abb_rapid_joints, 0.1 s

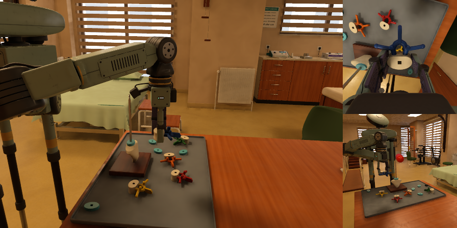R joints 58 104 -72 112 -69 101 -145, 652 2 214, 0 0 -100, 39 -92 0, 49. Torso joints 620. Base. Camera 874 -642 501, -26 91 -32, 96 29 2
MoveAbsJ [58.4,104.5,-71.7,111.5,-69.4,101.0,-145.5], vmax, fine, tool0;
g_MoveTo 49.3;
Set_torso [619.6];
Set_base [0.0,0.0,0.0];

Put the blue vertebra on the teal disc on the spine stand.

MoveAbsJ [57.8,107.3,-68.6,111.6,-65.5,102.4,-140.3], vmax, fine, tool0;
g_MoveTo 40.4;
Set_base [0.1,0.0,0.0];
